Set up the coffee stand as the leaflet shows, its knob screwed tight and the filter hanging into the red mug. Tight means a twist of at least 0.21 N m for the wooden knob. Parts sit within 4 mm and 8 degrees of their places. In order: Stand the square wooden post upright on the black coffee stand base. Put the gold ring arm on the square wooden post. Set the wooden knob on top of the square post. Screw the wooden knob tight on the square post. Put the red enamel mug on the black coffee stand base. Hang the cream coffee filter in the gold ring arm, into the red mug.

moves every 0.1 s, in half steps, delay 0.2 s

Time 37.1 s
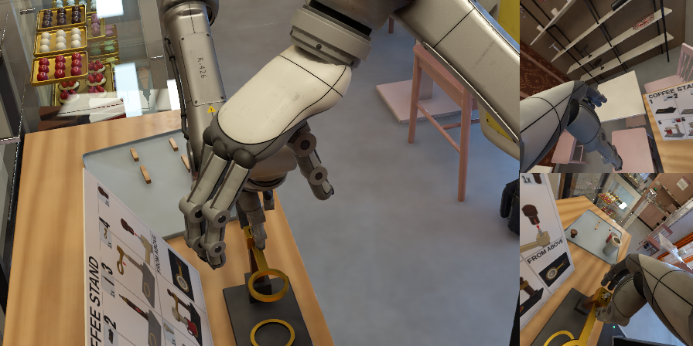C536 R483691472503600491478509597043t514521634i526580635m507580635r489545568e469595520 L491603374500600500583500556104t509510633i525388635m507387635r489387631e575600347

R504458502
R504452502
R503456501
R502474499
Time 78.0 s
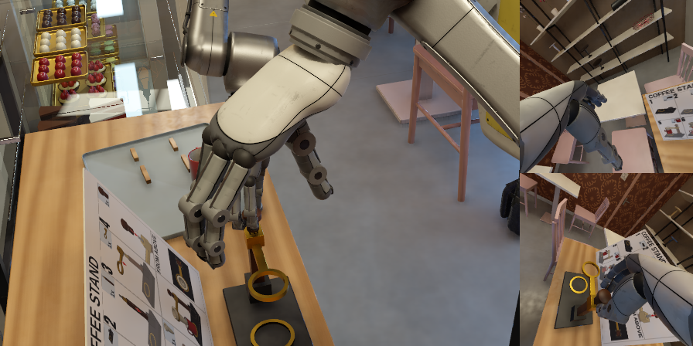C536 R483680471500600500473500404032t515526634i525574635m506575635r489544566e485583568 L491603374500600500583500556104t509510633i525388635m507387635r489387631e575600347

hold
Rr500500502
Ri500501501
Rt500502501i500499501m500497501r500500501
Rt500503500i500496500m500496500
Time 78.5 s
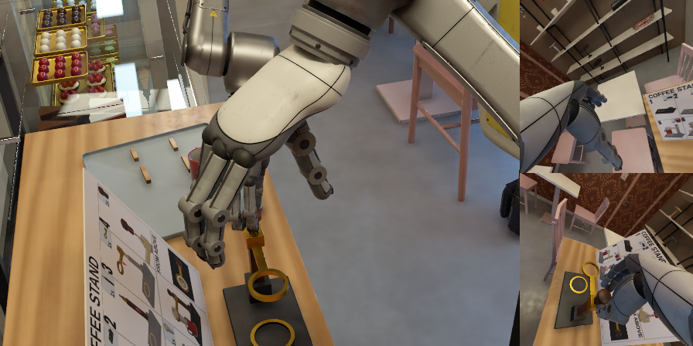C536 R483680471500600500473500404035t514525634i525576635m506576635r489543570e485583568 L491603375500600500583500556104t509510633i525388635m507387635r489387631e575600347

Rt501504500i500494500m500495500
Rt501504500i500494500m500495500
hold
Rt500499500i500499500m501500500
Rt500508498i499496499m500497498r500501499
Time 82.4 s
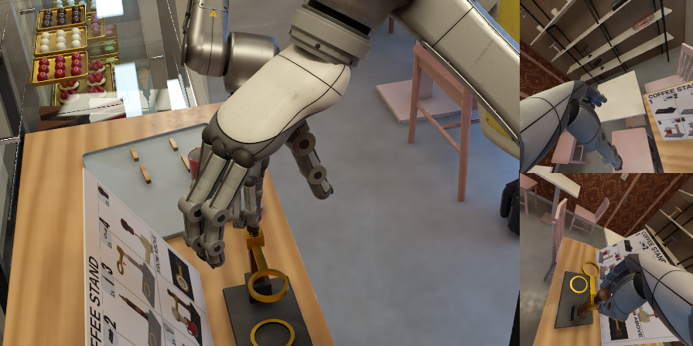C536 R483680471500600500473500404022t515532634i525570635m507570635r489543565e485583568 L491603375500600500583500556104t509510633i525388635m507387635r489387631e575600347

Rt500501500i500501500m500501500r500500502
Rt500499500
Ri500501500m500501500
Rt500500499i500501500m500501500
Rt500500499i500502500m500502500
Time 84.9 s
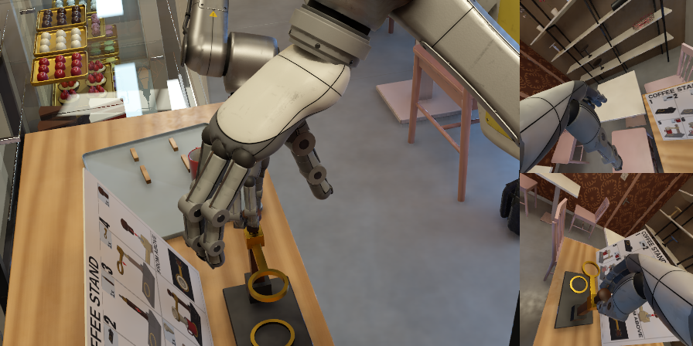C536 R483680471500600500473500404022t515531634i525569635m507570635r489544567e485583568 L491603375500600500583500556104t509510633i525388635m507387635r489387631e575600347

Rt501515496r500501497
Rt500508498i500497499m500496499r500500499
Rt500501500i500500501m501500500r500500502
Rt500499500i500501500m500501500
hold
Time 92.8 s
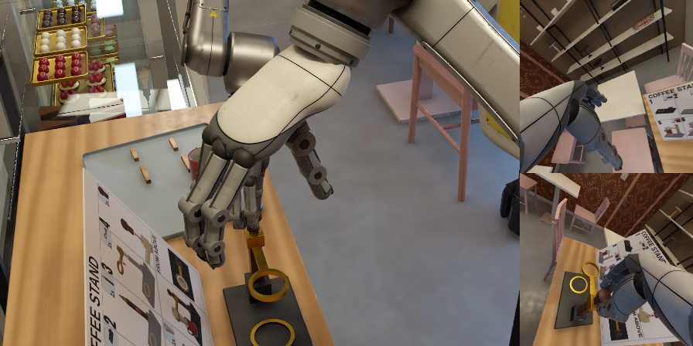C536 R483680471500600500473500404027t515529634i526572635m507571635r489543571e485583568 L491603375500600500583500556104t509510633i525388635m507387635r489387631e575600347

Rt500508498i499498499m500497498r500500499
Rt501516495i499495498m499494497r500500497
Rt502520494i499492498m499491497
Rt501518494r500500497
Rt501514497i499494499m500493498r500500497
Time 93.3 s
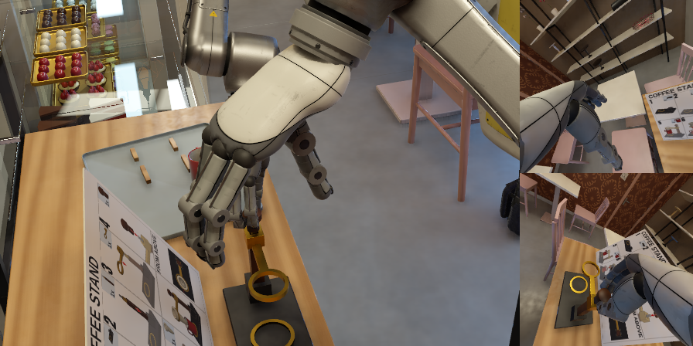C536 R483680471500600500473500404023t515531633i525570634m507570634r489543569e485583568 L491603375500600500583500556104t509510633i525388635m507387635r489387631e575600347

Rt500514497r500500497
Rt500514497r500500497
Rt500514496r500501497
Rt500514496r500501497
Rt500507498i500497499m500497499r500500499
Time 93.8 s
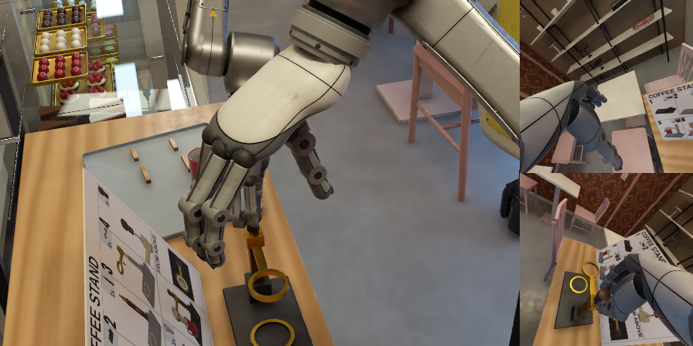C536 R483680471500600500473500404022t515531634i525570635m506569635r489543565e485583568 L491603375500600500583500556104t509510633i525388635m507387635r489387631e575600347

Rt500499500i500499500m500499500r500499502
Ri500501500m500501500
hold
Rt500500499i500502500m500502500
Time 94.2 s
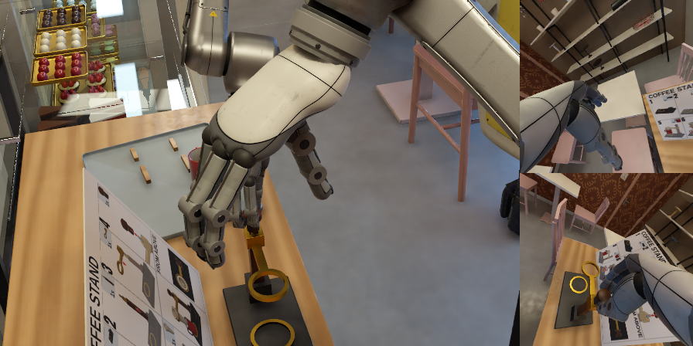C536 R483680471500600500473500404025t515529634i525570635m506570635r489543565e485583568 L491603374500600500583500556104t509510633i525388635m507387635r489387631e575600347

Rt500499500i500502500
Rt499496500i500504500m500504500
Ri500503500
Rm500503500r500500501
Ri500501500m500502500r500500504
Ri500502500r500500505
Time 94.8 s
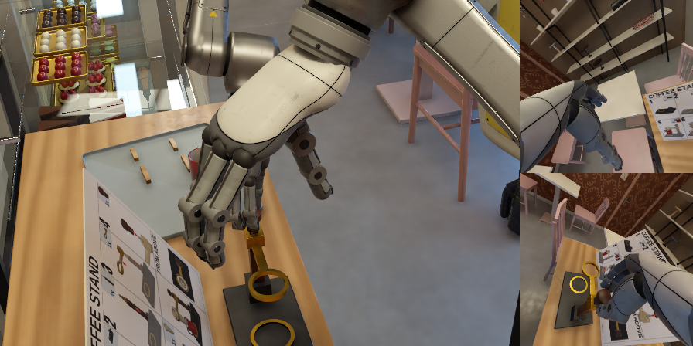C536 R483680471500600500473500404033t514525634i525574635m506575635r489543565e485583568 L491603374500600500583500556104t509510633i525388635m507387635r489387631e575600347

Rm500501500
Rr500500502
Rr500500501
Rt500503500i500498500m500497500r500500501
Rt501504500i500497500m500496500
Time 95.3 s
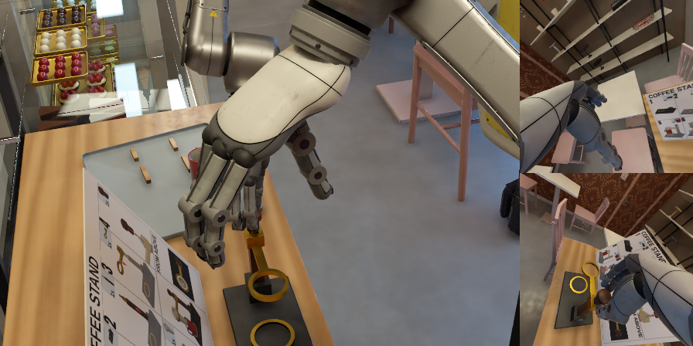C536 R483680471500600500473500404035t514525634i525576635m506576635r489543570e485583568 L491603375500600500583500556104t509510633i525388635m507387635r489387631e575600347

Rt501504500m500496500
Rt501504500i500497500m500496500
Ri500497500m500496500
Rt500499500
Ri500497500m500501500
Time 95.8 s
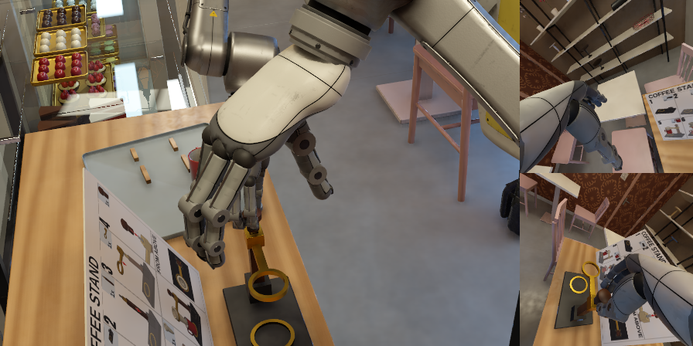C536 R483680471500600500473500404028t515529634i525573635m506572635r489543571e485583568 L491603375500600500583500556104t509510633i525388635m507387635r489387631e575600347

Rt500504499i500501500m500499499
Rt501511498i500498500m500496499r500501498
Rt501512497i500498499m500495498r500500497
Rt501511497m500495498r500500497
Rt501512497i499496499m500493498r500500497
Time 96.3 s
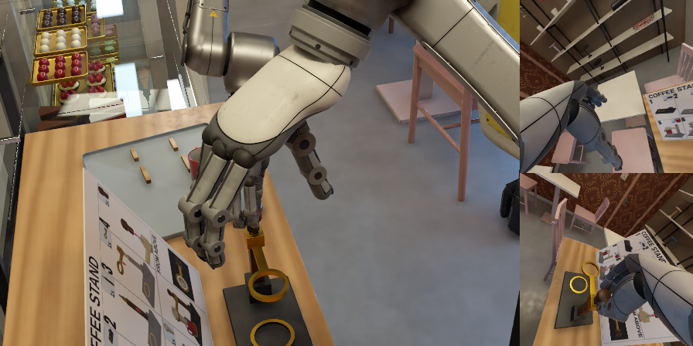C536 R483680471500600500473500404023t515531634i525570635m507570635r489544569e485583568 L491603375500600500583500556104t509510633i525388635m507387635r489387631e575600347

Rt501514497i499495499m500492498r500500497
Rt501515496i499494499m500492497r500500497
Rt501517496m500491497r500501497
Rt500508498i500497499m500495498r500500499
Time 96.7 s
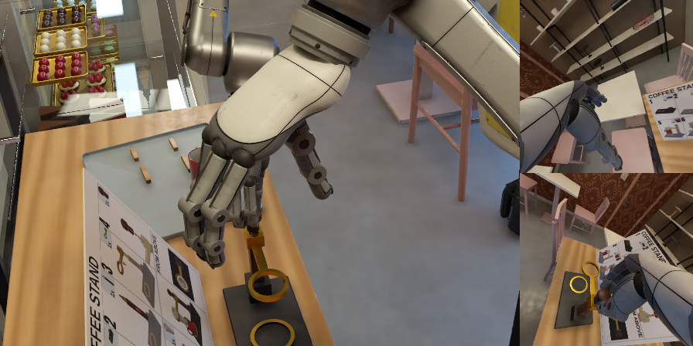C536 R483680471500600500473500404022t515531634i525570635m507569635r489543566e485583568 L491603375500600500583500556104t509510633i525388635m507387635r489387631e575600347

Rt500500499i500501500m499500500r500500502
Rt500499500m500501500
Ri500501500m500501500
Rt500499500i500502500m500501500
Rm500502500
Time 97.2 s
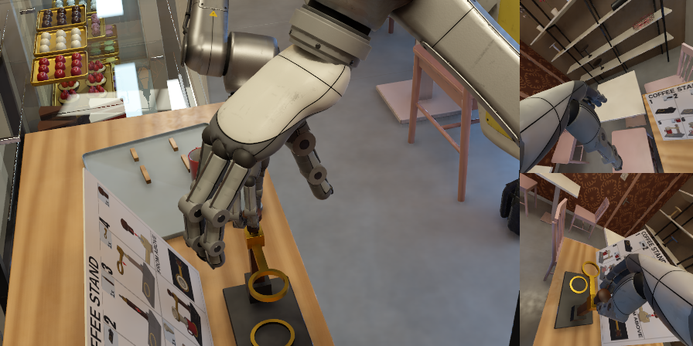C536 R483680471500600500473500404026t515529634i525571635m507571635r489544566e485583568 L491603374500600500583500556104t509510633i525388635m507387635r489387631e575600347

Rt500497500i500504500m500504500
Ri500502500
Rm500503500
Ri500501500m500502500r500500502
Rt500499500i500502500m500502500r500500504
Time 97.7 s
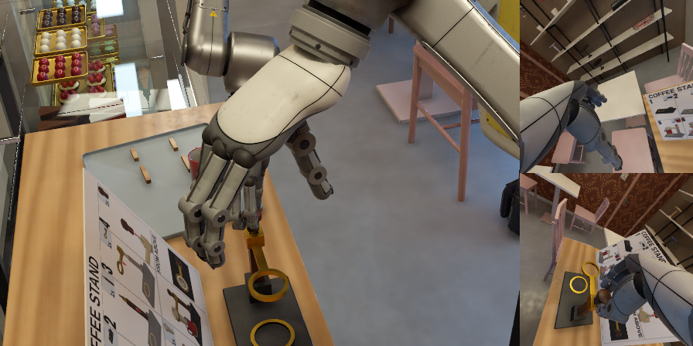C536 R483680471500600500473500404033t515526634i525574635m507575635r489544567e485583568 L491603374500600500583500556104t509510633i525388635m507387635r489387631e575600347

hold
Rt500499500
Ri500501501r500500501
Rt500503500i500498500m500496500r500500501
Rt501504500i500496500m500495500
Rt501504500i500495500m500495500
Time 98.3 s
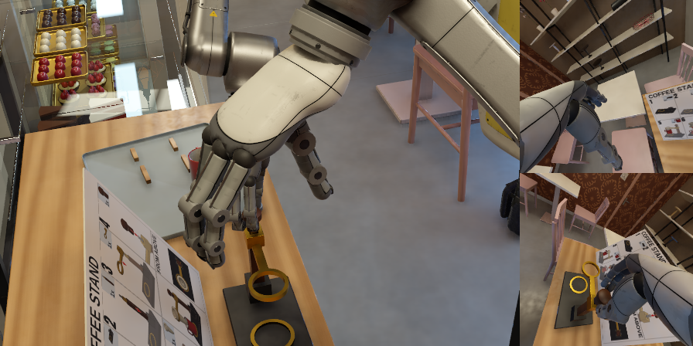C536 R483680471500600500473500404035t514525634i525577635m507577635r489544571e485583568 L491603375500600500583500556104t509510633i525388635m507387635r489387631e575600347

Rt501504500i500496500m500495500
Rt500500501i500496500
Rt500505499i500499500m500498499
Rt501513496i499496498m500495497r500500497
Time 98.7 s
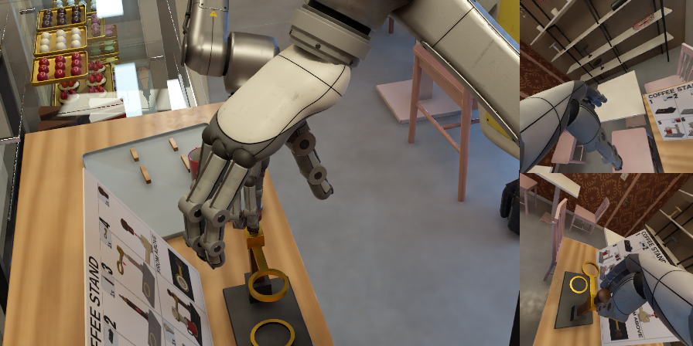C536 R483680471500600500473500404026t515529634i525571635m507571636r489544571e485583568 L491603375500600500583500556104t509510633i525388635m507387635r489387631e575600347

Rt501513496
Rt501511497r500500497
Rt501513496i499495499m500494498r500500497
Rt501513496r500500497
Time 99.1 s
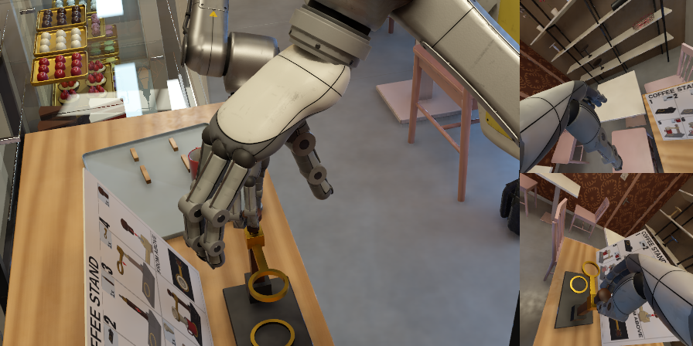C536 R483680471500600500473500404023t515531634i525570634m507570635r489544568e485583568 L491603375500600500583500556104t509510633i525388635m507387635r489387631e575600347

Rt501514496i500494499m500493498r500500497
Rt501514497i500493499m500492498r500501497
Rt500507498i500497499m500496499r500500499
Rt500501500i499501500m500501500r500500502
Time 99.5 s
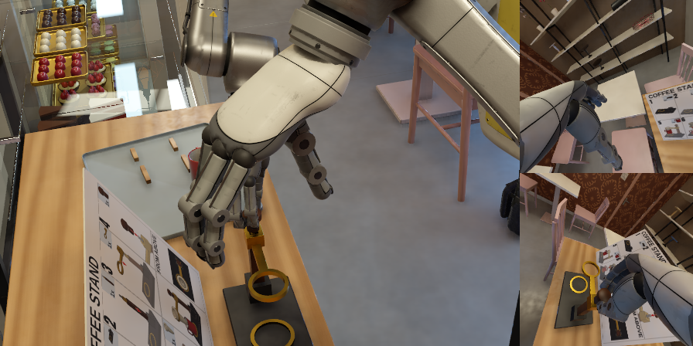C536 R483680471500600500473500404022t515531633i526569635m507570635r489544565e485583568 L491603375500600500583500556104t509510633i525388635m507387635r489387631e575600347

Rt500500499
Rt500500499i499502500m500501500
Rt500500499m500501500
Rt500499500i500502500m500502500
Rt500498500i500503500m500504499
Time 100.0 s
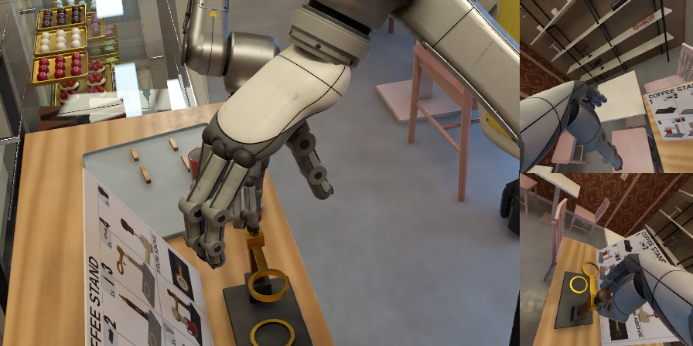C536 R483680471500600500473500404026t515529633i525571635m507571635r489544566e485583568 L491603374500600500583500556104t509510633i525388635m507387635r489387631e575600347

Ri500502500m500503500
hold
Rt500499500i501501500m500502500r500500502
Rt500498501i501502500m500502500r500499503
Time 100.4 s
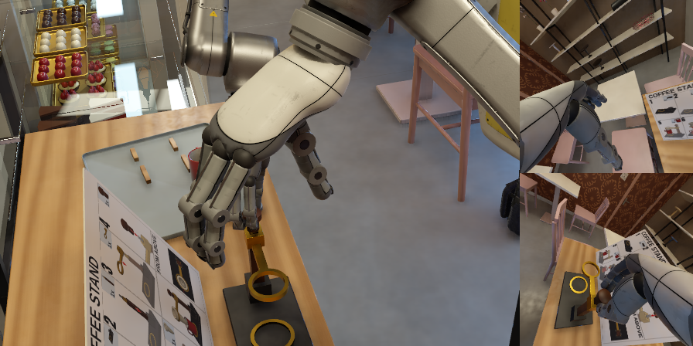C536 R483680471500600500473500404031t515527633i525574635m507575635r489544567e485583568 L491603374500600500583500556104t509510633i525388635m507387635r489387631e575600347

Rr500499504
Ri500502501r500500503
hold
Rt500503500i500498500m500497500
Rt501505500i500494500m500496500
Rm500496500
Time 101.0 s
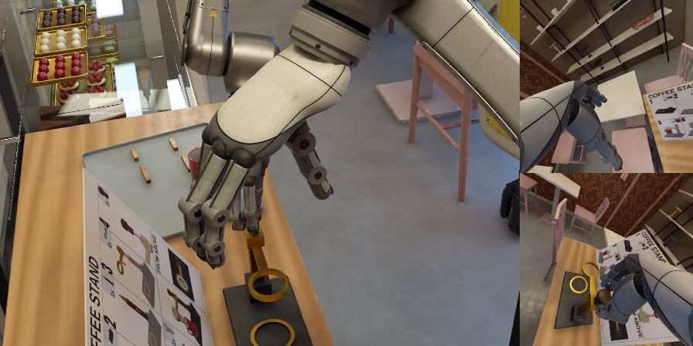C536 R483680471500600500473500404035t514525634i525577636m507576635r489544571e485583568 L491603374500600500583500556104t509510633i525388635m507387635r489387631e575600347

Rt501504500i500495500m500496500
Rt500499500i500497500m500496500
Rt500504499i500498499m500499500
Rt501514496i499494498m500496498r500500497
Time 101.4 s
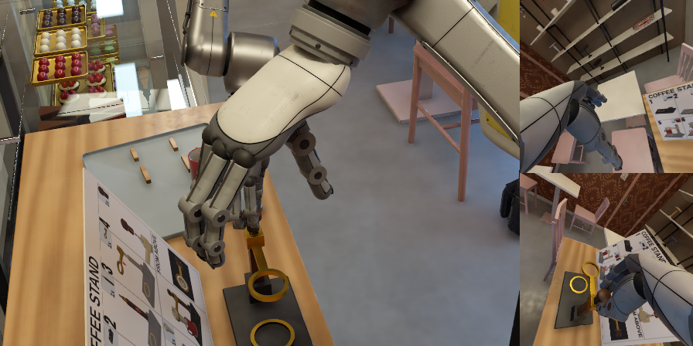C536 R483680471500600500473500404026t515529634i526570636m507571635r489544571e485583568 L491603375500600500583500556104t509510633i525388635m507387635r489387631e575600347

Rt502523493i499491497m499493497
Rt502523493i498490497m499491496r500500497
Rt502522493i498489497m499491497r500500497
Rt502522493i498488497m500490497r500500497
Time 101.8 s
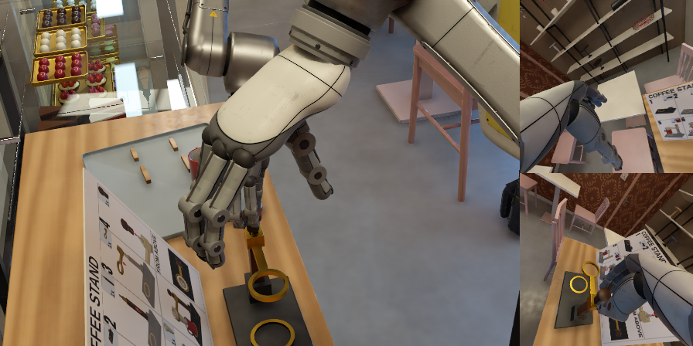C536 R483680471500600500473500404022t516532633i526569635m506570634r489544568e485583568 L491603375500600500583500556104t509510633i525388635m507387635r489387631e575600347

Rt502522493r500500497
Rt501521493m500491496r500501497
Rt501511497i499495498m500496498r500500499
Rt500501500i500501500m499500500r500500502
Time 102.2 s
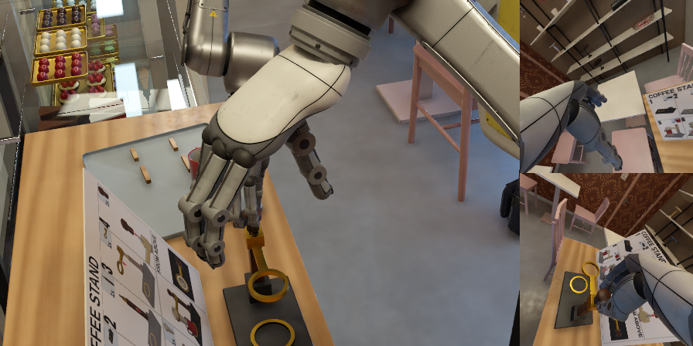C536 R483680471500600500473500404021t515532634i525569635m507569635r489544565e485583568 L491603374500600500583500556104t509510633i525388635m507387635r489387631e575600347

Rt500499500m500501500
Ri500501500m500501500
Ri500501500m500501500
Rt500500499i500502500m500501500
Rt499496500i500504500m500505500
Rt499496500m500504500
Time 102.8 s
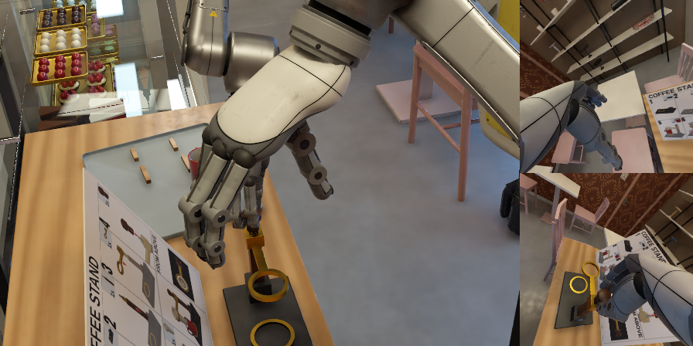C536 R483680471500600500473500404026t515529634i526571635m506571635r489544566e485583568 L491603374500600500583500556104t509510633i525388635m507387635r489387631e575600347

hold
Rt500499500i500502500m500501500r500500502
Ri500502500r500499503
Rm501501500r500499504
Rr500500503
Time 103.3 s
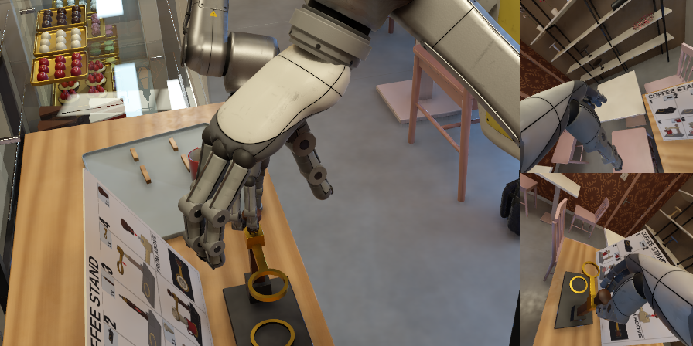C536 R483680471500600500473500404034t514525634i526575635m506575635r489544567e485583568 L491603374500600500583500556104t509510633i525388635m507387635r489387631e575600347

Rt500499500
Rt500503500i500497500m500497500
Rt501504500i500495500m500496500
hold
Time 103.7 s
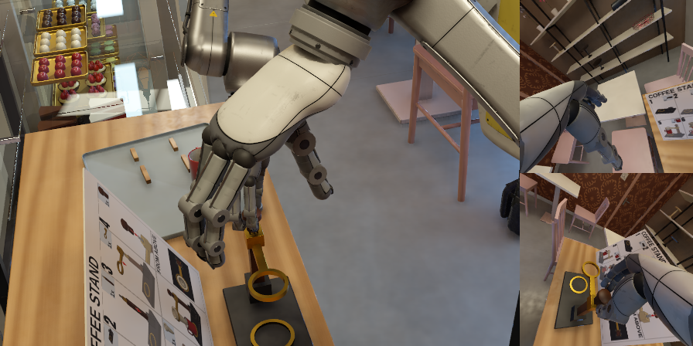C536 R483680471500600500473500404034t514525634i526576635m507576635r489544571e485583568 L491603374500600500583500556104t509510633i525388635m507387635r489387631e575600347

Rt500503500i500495500m500496500
Rt500503500m500496500
Rt499500500i500499500m500501500
Rt500509498i499497499m500497499r500500498
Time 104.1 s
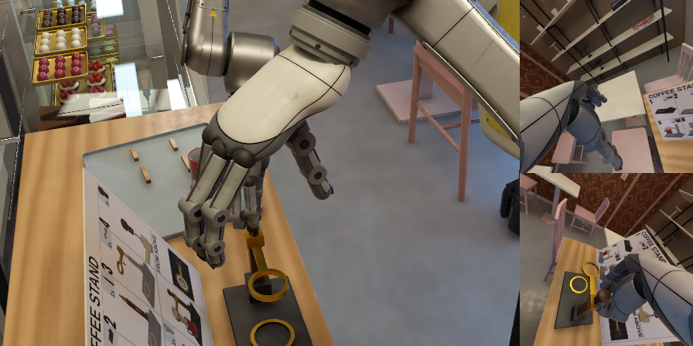C536 R483680471500600500473500404026t515529634i526570635m507571635r489544571e485583568 L491603374500600500583500556104t509510633i525388635m507387635r489387631e575600347

Rt501518495i499492497m499493497r500500497
Rt502519494m499492497r500500497
Rt501514496i499494498m500495498r500500497
Rt501515496i499492498m500493498r500500497
Rt501514496r500500497
Rt501514496r500500497
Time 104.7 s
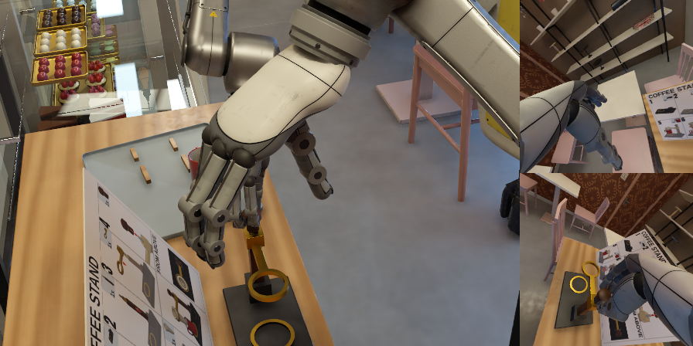C536 R483680471500600500473500404022t515532633i526569635m507570634r489544567e485583568 L491603375500600500583500556104t509510633i525388635m507387635r489387631e575600347

Rt501515496r500501497
Rt500514496m500494498r500501497
Rt500507498i499496499m500497499r500500499
Rt500501500i500501500m500499500r500499502
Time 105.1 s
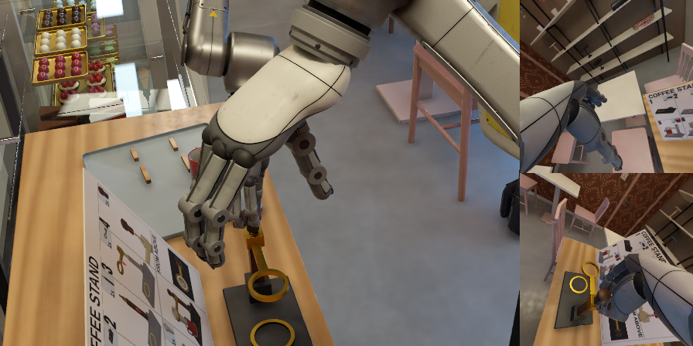C536 R483680471500600500473500404022t515531634i526569635m507570635r489544563e485583568 L491603374500600500583500556104t509510633i525388635m507387635r489387631e575600347

Rt500499500m500501500
Ri500501500
Ri500501500m500501500
Rt500499500i500501500m500502500
Rt499496500i500504500m500505500
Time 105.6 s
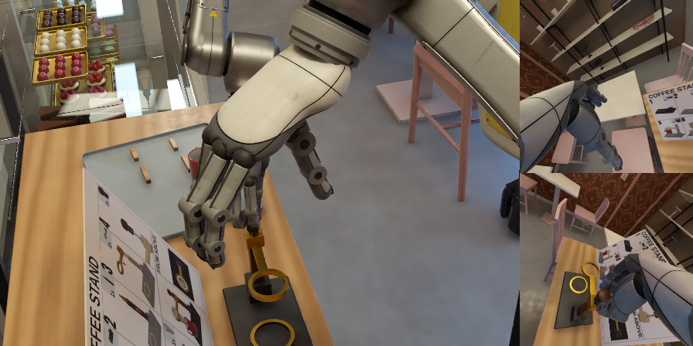C536 R483680471500600500473500404026t515529634i526570635m507571635r489544565e485583568 L491603374500600500583500556104t509510633i525388635m507387635r489387631e575600347

hold
Ri500504500r500500501
Rt500499500i500503500r500500504
Rr500500505
Rm500501500
